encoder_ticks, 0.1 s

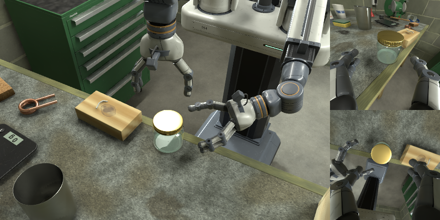R joints -14 107 256 0 -107 83, 679 -14 195, 0 0 -100, 35 -94 0, 104, tips 0 -60 146, 12 61 147, -12 61 147. L joints 10 77 34 77 -58 -1, 637 70 68, 61 -73 -30, -75 -66 6, 117, tips 0 67 146, 12 -66 146, -12 -66 146. Torso joints 703. Camera 1131 292 645, -60 -40 -69, -54 84 -1
1889,3265,256,2046,832,2998,104,0,-60,146,12,61,147,-12,61,147,2163,2927,34,2925,1390,2037,117,0,67,146,12,-66,146,-12,-66,146,703

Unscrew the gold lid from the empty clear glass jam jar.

1883,3257,256,2046,838,3090,104,0,-63,145,12,62,146,-12,62,146,2159,2897,32,2993,1395,1951,117,0,67,146,12,-66,146,-12,-66,146,703
